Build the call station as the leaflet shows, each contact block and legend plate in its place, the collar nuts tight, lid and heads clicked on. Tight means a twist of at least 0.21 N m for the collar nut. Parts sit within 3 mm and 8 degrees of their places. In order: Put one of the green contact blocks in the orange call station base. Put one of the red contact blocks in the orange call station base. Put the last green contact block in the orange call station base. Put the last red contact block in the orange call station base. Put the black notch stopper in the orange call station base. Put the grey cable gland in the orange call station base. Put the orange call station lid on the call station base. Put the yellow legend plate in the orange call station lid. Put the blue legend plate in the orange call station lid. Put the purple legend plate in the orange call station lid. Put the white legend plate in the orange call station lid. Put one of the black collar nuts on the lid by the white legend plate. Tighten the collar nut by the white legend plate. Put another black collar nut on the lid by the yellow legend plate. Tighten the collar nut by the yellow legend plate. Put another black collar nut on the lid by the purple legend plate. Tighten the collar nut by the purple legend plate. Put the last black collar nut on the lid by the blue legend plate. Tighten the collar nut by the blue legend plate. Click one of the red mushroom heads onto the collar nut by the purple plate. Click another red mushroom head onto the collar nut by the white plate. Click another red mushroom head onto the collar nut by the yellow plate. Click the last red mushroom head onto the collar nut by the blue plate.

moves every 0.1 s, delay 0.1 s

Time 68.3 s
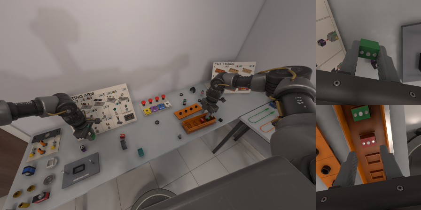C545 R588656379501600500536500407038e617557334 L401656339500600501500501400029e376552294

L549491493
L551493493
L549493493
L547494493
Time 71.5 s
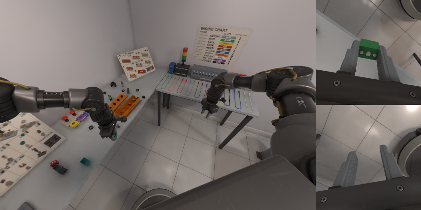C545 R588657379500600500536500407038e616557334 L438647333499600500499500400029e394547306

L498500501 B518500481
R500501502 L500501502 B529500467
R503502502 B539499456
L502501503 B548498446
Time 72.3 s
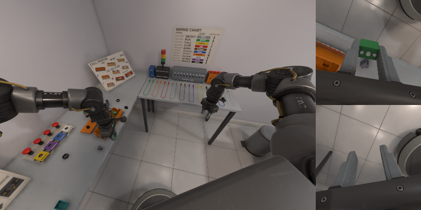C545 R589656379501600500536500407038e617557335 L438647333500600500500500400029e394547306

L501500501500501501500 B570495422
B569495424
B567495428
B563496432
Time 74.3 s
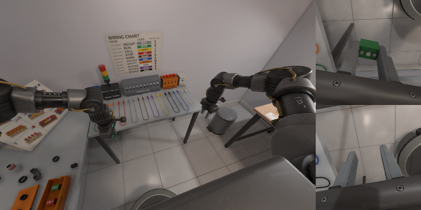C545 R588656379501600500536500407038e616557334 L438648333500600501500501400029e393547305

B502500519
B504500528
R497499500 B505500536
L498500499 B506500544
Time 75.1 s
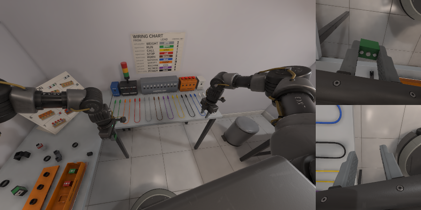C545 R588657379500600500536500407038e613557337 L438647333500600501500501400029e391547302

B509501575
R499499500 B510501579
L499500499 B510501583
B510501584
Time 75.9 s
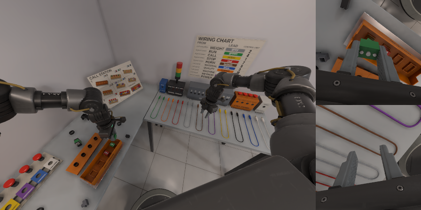C545 R588657379500600500536500407038e616557334 L438648333500600501500501400029e393547304

B511501585
B510501582
B510501578
B510501574
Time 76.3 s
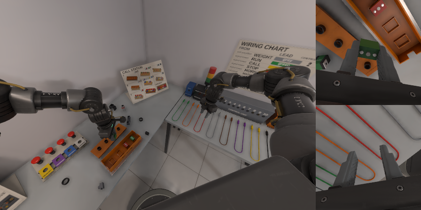C545 R587657379501600500536500407038e616557334 L438648333500600501500501400029e393547304

B509501569
R501500500 B508501564
R501499499 B507501556
L501499499 B506500549
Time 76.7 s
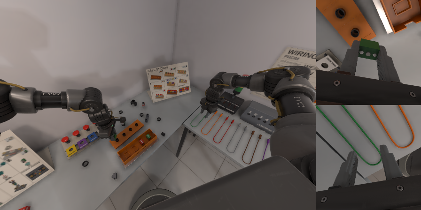C545 R588657379501600500536500407038e616557334 L438648333500600501500501400029e393547304

B505500541
B504500534
R501500500 L501500500 B503500526
R501500499 B502500518
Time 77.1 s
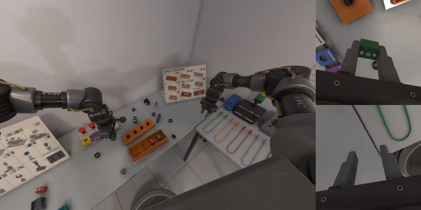C545 R588656379501600500536500407038e615557336 L438648333500600501500501400029e392547303

R502500499 L501500500 B502500510
R502500499 L501499500
hold
hold
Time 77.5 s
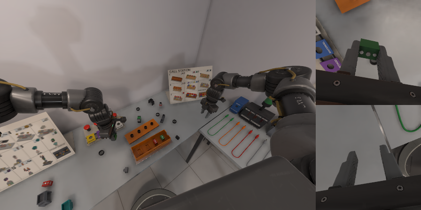C545 R588656379501600500536500407038e616557334 L438648333500600501500501400029e393547305

hold
hold
L508501497500496500500
L518503494500492500500
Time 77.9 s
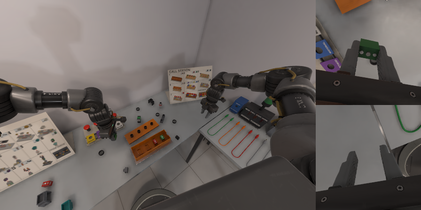C545 R588656379501600500536500407038e616557334 L438648333500600501500501400029e393547305

L529505491500488500500
L536506490500486500500
L540507488500484500500
L541507487500482500500
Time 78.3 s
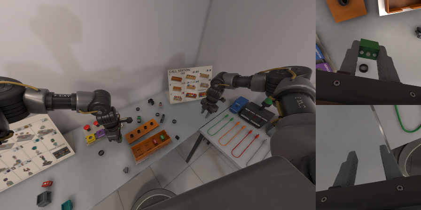C545 R588657379501600500536500407038e616557334 L449649330500600501516501401029e400551308

L542507487500482500500
L542508487500483500500
L536517489500485500500
L528526491500487500500
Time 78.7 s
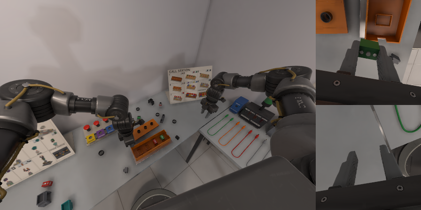C545 R588656379501600500536500407038e616557334 L466652324500600500540500408029e413556313

R499500500 L516531494500492499500
L506530498
L501524500
L500518500
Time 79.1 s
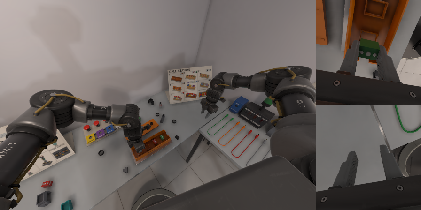C545 R588657379500600500536500407038e616557334 L474664321500600500551500414029e420566313

L500509500
R501500500
hold
hold
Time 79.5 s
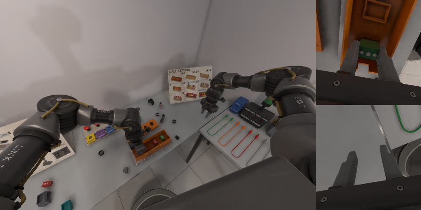C545 R588657379500600500536500407038e616557334 L474669322500600500551500414029e421570313

hold
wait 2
L500501500499500501500
hold
L500502500
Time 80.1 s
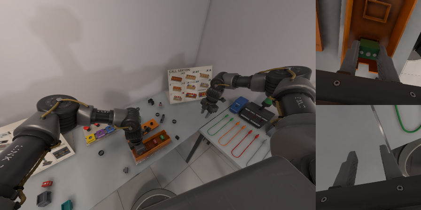C545 R588657379501600500536500407038e616557334 L474669322500600500551500414029e421570313

L499502500
L499504500
L499505500
L500505499
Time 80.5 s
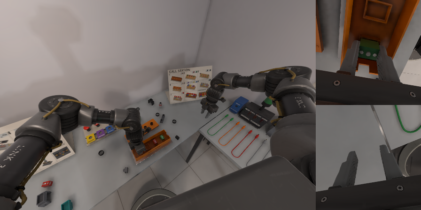C545 R588657379500600500536500407038e616557334 L474670322499600499551500414029e422571313

L500504500
L500504500
L500504500
hold
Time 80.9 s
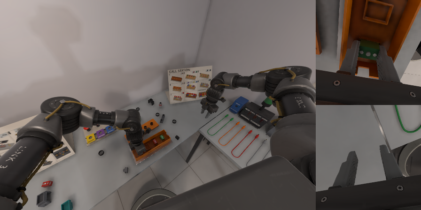C545 R588657379500600500536500407038e616557334 L473672322499600499551500414029e422572313

L500500500
hold
hold
hold
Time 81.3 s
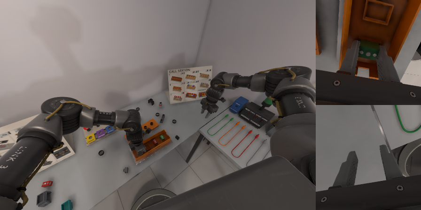C545 R588657379500600500536500407038e616557334 L474672322499600499551500414029e422573313

hold
hold
L500500500500500500510
L499500500500500500509
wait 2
L500497499
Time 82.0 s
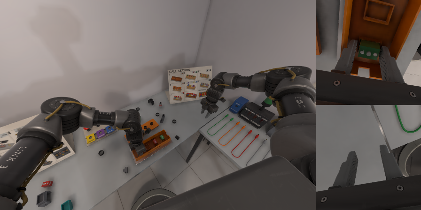C545 R588657379500600500536500407038e616557334 L473672322499600499551500414038e422572313

L500487499
L499475499500499500500
L492465497500497500500
L482463493500494500500
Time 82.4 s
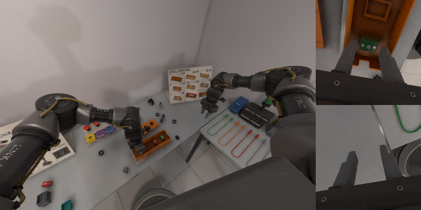C545 R588657379500600500536500407038e616557334 L473665321500600500552500414038e421569313

L466475488500490500500
L454490483500486500500
L447498480500483500500
L446500480500483500500
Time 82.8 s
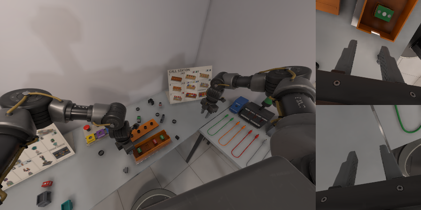C545 R588657379500600500536500407038e616557334 L458657316500600500565500424038e407562311

L446501480499483500500
L447500480499484500500e450495471
L448500481500484500500
L448500481500484500500
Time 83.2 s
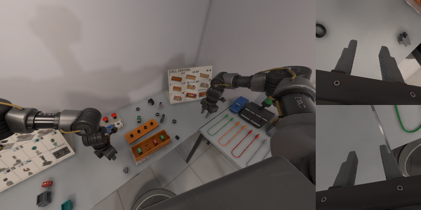C545 R588656379500600500536500407038e616557334 L436656309500600500581500441038e385561300

L447501480500483500500
L447500480500483500500
L448500480500484500500
L448500481500484500500
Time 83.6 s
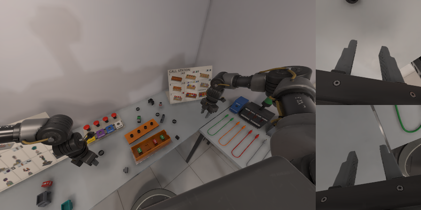C545 R588656379500600500536500407038e616557334 L414656301500600500593500463038e366560283

L448500481500484500500e470495451
L448500481500483500500e473493450
L448500481500484501500
L447500481500484501500
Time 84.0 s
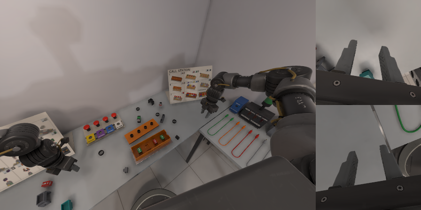C545 R588656379500600500536500407038e616557334 L392656293500600500599500486038e351558262

L447500481500483500500
L448500481500483500500
L451502482500485500500
L455505483500486500500
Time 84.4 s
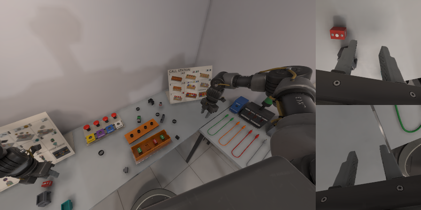C545 R588656379500600500536500407038e616557334 L370656286500600500600500509038e344558242

L466510488500490501500e497499480
L479512493500494501500e499500492
L491507497500497501500
hold
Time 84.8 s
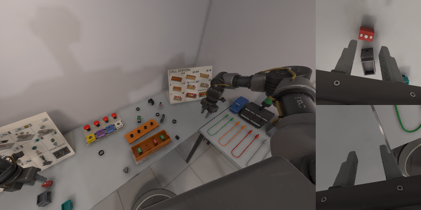C545 R588656379501600500536500407038e616557334 L358660282500600500598500521038e343558233

L500499500
L500500500
L500503500500500500507
L499510501
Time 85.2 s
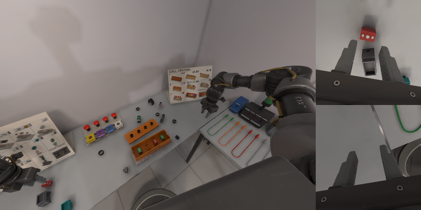C545 R588656379500600500536500407038e616557334 L357661281500600500597500523038e342558232

L498519502
L498526502
L499528501
L500523500
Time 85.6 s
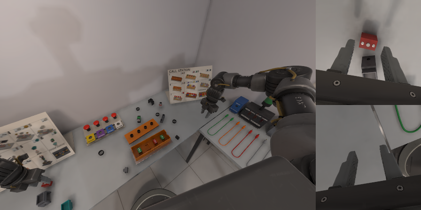C545 R588656379501600500536500407038e616557334 L357669282500600500597500523045e343561235

L500516500
L500508500500500500500
hold
hold
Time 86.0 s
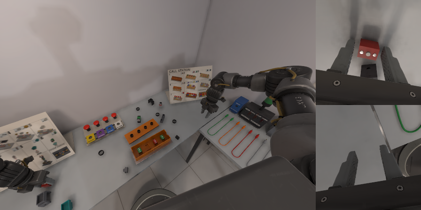C545 R588656379501600500536500407038e616557334 L357675282500600500597500523045e344565238

L500499500500500500460
L500500500500500500460
L500500500500500500460
L500500500500500500462
hold
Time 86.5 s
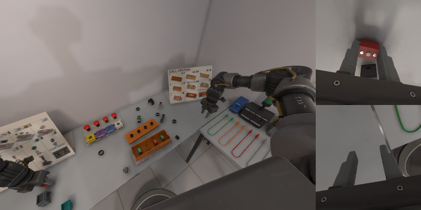C545 R588656379501600500536500407038e616557334 L357675282500600500597500523029e344565238

L500492500
L500481500
L501467500
L503456500500501500500
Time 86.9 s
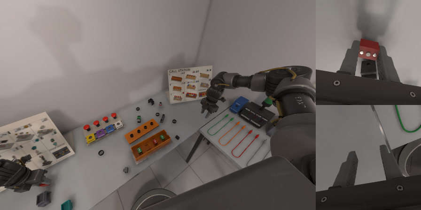C545 R588656379501600500536500407038e616557334 L357670282500600500597500523029e343563236

L515457505500505500500
L531467512499509500500e501485514
L544480517499512500500e504488532
L550492520499514500500e508494541
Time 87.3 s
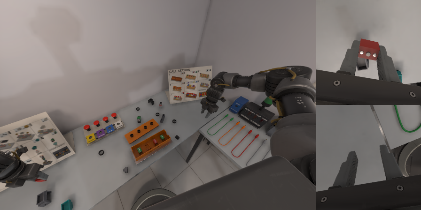C545 R588656379501600500536500407038e616557335 L363655284500600501599500516029e343557235

L552499520499515499500
L553500520500515499500
L552500519500515500500
L552500519500515500500
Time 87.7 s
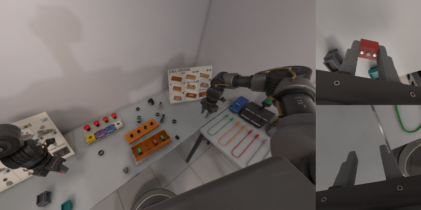C545 R588656379501600500536500407038e616557334 L387653293500600500600500493029e347556253

L553500520500515500500
L553500520500515499500e531502551
L552500520500514499500e534500549
L552500520500514500500e538501548
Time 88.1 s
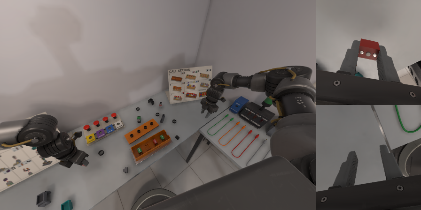C545 R588656379501600500536500407038e616557334 L409654301500600500596500471029e359558275

L553500519500515500500e542502546
L553499520500515500500
L552500520500515499500
L552500520501515499500
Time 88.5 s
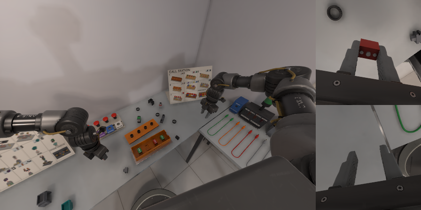C545 R588657379501600500536500407038e616557334 L431654309499600499588500452029e376558294

L552500520501515500500
L552499519500515500500
L553499520500515500500e553499525
L553500520500515500500e553499521
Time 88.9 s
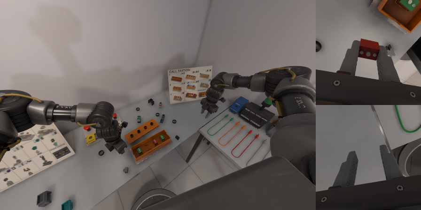C545 R588657379501600500536500407038e616557334 L453654317500600499575500434029e396560306

L552500520501514500500e552500517
L552500519501514499500e552500514
L549505519501514499500
L544514517500513500500
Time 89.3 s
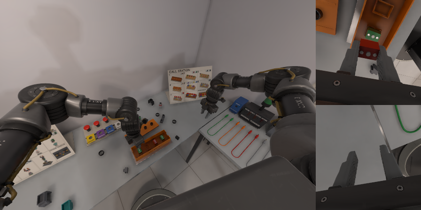C545 R588657379501600500536500407038e616557334 L475654325500600500560500420029e418560314

L532524512500509500500
L515530506
L502529501
L498522500
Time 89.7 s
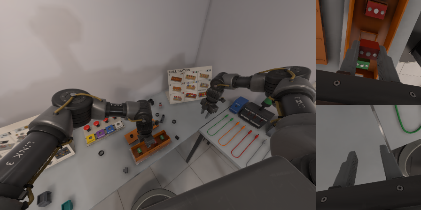C545 R588657379500600500536500407038e616557334 L485665329499600499551500414029e433566315

L498513499
hold
L500501500
hold
